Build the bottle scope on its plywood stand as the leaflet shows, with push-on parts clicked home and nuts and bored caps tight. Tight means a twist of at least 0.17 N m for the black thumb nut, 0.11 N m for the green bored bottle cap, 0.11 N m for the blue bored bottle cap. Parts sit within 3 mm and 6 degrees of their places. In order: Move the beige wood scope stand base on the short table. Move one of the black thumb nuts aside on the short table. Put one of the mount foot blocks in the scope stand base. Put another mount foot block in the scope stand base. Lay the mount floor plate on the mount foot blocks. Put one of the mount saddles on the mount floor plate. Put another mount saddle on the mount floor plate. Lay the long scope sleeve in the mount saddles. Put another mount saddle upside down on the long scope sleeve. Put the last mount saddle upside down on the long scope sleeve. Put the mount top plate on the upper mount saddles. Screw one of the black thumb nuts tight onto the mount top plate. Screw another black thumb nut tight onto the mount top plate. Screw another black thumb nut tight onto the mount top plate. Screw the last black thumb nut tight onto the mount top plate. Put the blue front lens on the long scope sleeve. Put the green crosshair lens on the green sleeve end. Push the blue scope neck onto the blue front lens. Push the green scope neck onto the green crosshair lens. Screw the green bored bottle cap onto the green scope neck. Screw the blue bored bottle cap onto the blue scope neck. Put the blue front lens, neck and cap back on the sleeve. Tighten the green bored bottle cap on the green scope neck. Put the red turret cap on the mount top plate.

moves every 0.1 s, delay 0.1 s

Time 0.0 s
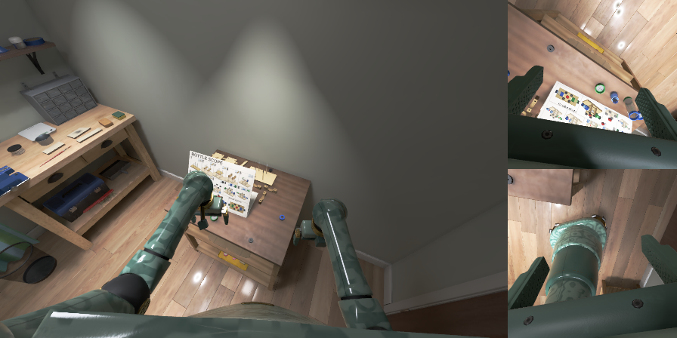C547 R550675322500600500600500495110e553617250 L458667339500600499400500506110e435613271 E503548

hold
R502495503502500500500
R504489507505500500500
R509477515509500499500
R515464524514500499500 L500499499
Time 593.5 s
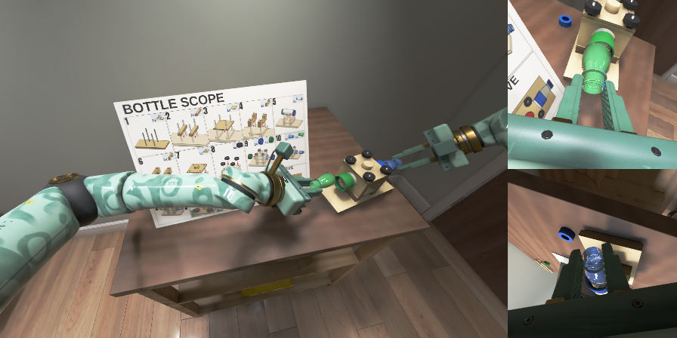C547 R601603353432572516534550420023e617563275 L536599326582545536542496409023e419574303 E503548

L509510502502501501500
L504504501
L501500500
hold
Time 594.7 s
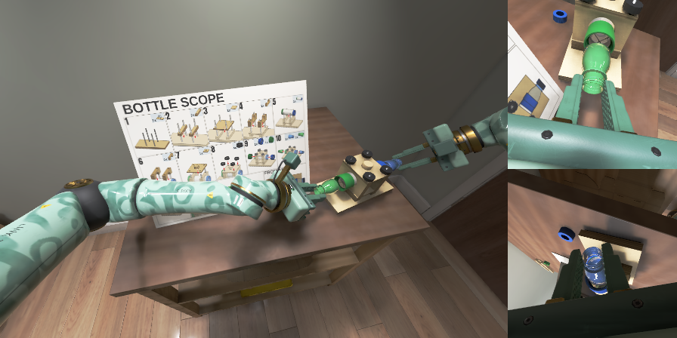C547 R601603353433572516534550420023e617563275 L540603326582545536540500408023e422577302 E503548

R491496497502501497500 L508498502
R492497497501501497500 L508499503
R493498497 L506499503
R494499497 L505499502
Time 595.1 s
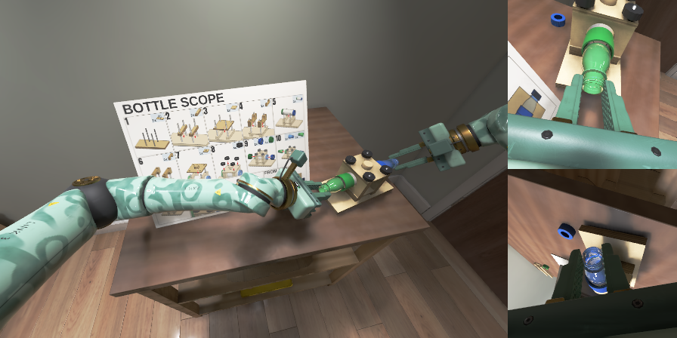C547 R597602352437575518535549421023e620563270 L543602328582545536540500408023e426576303 E503548

hold
hold
hold
R498499499501500500500 L501499501
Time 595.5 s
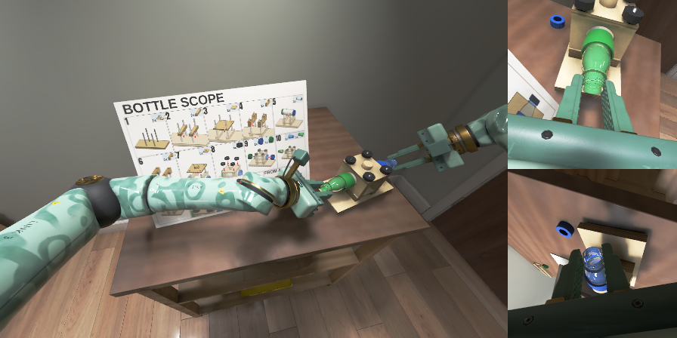C547 R596602351436575518535549421023e620563270 L544602328582545536540500408023e427576303 E503548

R496499498 L503499501
R495499498 L504500501
R494499498 L505500502
L504498501500500500497
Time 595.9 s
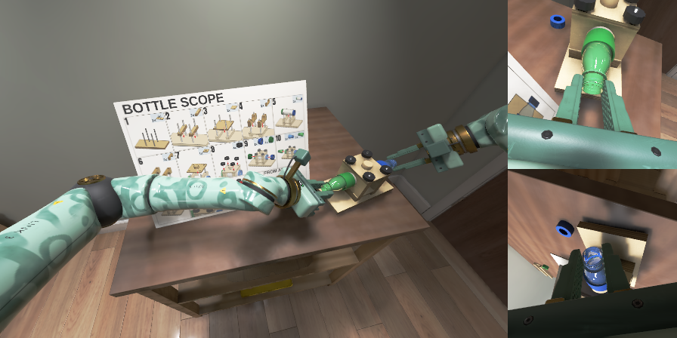C547 R595602351437575519535550421024e621564268 L545603329582546536540500409023e428576303 E503548

hold
hold
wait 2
R498499499500499501509 L500498499500500499509
R500499500 L499498498
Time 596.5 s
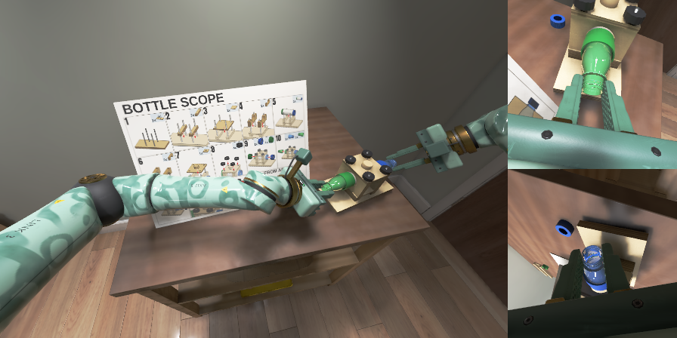C547 R595602351437575519535550421024e621564268 L545603329581546536541500409023e428575304 E503548

L499498499
L499499499
hold
hold
hold
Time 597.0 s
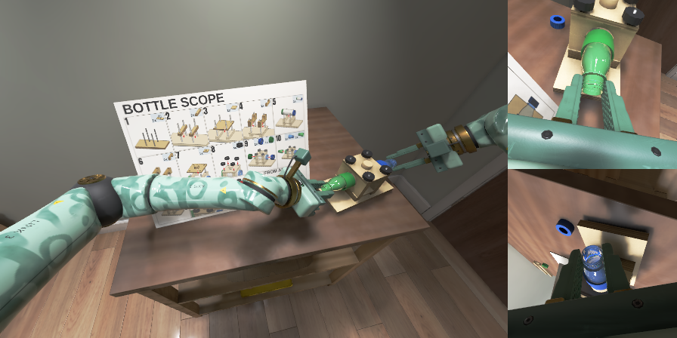C547 R595602351436575519535550421024e620564269 L545602329582546536541499409024e428576304 E503548

hold
R498499499500500500506 L497499499500500500506
R497499498 L495499497500500501500
L495499498499500503500
L497498499497500506500
L499498500497500507500
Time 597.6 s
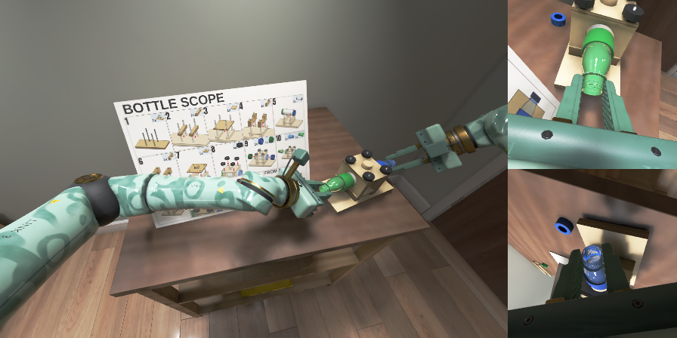C547 R595602351436575519535550421023e621564268 L544602328581547535541499409023e427574304 E503548

L501498499497500506500
L503498500
L504499501
L503499501
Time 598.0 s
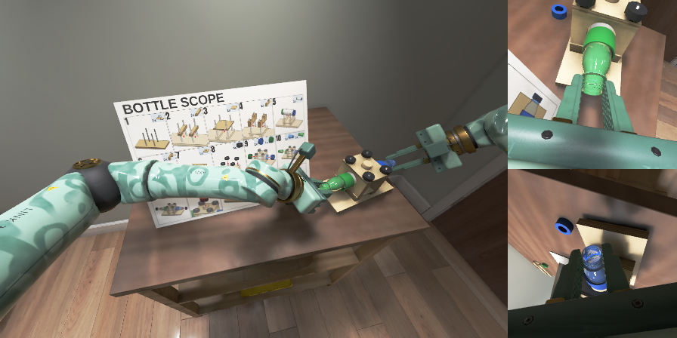C547 R595602351436575519535550421023e621564268 L544602328577555533541499409023e429568307 E503548

L501499501
hold
hold
R496499499 L503501500
R495499499 L505501501
